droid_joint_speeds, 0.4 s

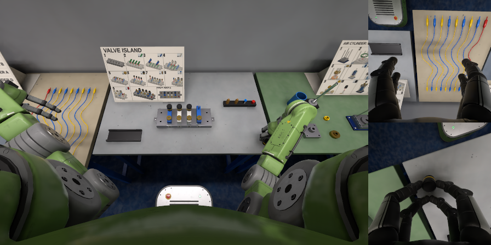R joints 37 -12 44 73 130 134 18, 394 -430 27, 0 0 -100, 26 97 0, 22, tips 18 -20 147, 18 18 147, -18 5 146, -18 -6 146. L joints 50 13 82 20 66 -155 -74, 402 575 252, 0 0 -100, 0 100 0, 126, tips 18 74 147, 18 -74 147, -18 -74 147, -18 74 147. Torso joints 782. Base. Head 0 62. Camera 97 1 760, 47 0 -88, 0 -100 0

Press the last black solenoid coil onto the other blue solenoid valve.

[-0.09, -0.11, 0.32, 0.00, -0.30, 0.40, -0.17, 0.94, 0.000, 0.002, -0.002, 0.000, -0.003, 0.000, 0.000, -0.003, 0.000, 0.000, 0.003, -0.001, 0.00, 0.00, 0.00, 0.00, 0.00, 0.00, 0.00, 0.00, 0.000, 0.000, 0.000, 0.000, 0.000, 0.000, 0.000, 0.000, 0.000, 0.000, 0.000, 0.000, 0.000, 0.000, 0.000, 0.000, 0.00, 0.00]
